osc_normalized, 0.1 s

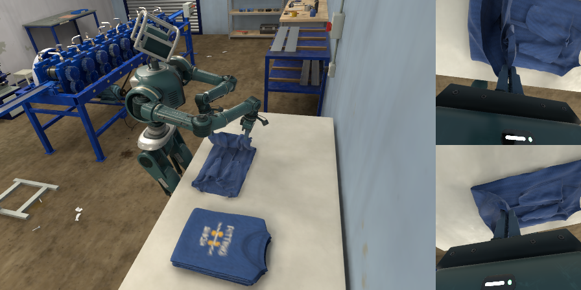R 505 -40 965, -18 0 -98, -7 -100 1, 4. L 308 -28 963, 17 -3 -98, -7 -100 2, 5. Base. Camera 742 -1271 1817, -25 77 -58, 96 26 -7

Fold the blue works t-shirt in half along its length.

[0.000, 0.000, 0.000, 0.000, 0.000, 0.000, 0.95, 0.000, 0.000, 0.000, 0.000, 0.000, 0.000, 0.93, -0.005, -0.101, 0.000]
